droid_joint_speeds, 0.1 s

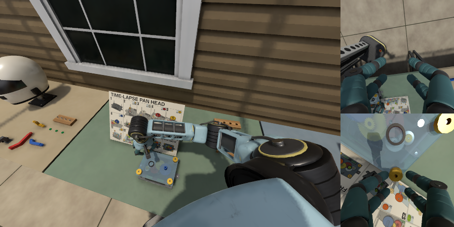R joints 38 24 -60 102 -141 98 155, 433 -72 85, 11 -2 -99, 10 100 -1, 30, tips 19 -23 131, 19 23 131, -19 22 131, -19 -22 131. L joints 96 120 -68 126 -76 113 44, 236 473 371, 0 0 -100, 82 57 0, 40, tips 19 28 131, 19 -28 131, -19 -28 131, -19 27 131. Torso joints 798. Base. Head -30 48. Camera 120 -37 676, 58 -34 -74, -50 -87 0

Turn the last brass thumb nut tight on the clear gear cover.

[0.04, 0.03, 0.05, 0.15, 0.06, 0.15, 0.04, 0.74, 0.000, 0.000, 0.000, 0.000, 0.000, 0.000, 0.000, 0.000, 0.000, 0.000, 0.000, 0.000, 0.00, 0.01, 0.00, 0.00, 0.00, 0.00, 0.00, 0.64, 0.000, 0.000, 0.000, 0.000, 0.000, 0.000, 0.000, 0.000, 0.000, 0.000, 0.000, 0.000, 0.000, 0.000, 0.000, 0.00, 0.00, 0.00]
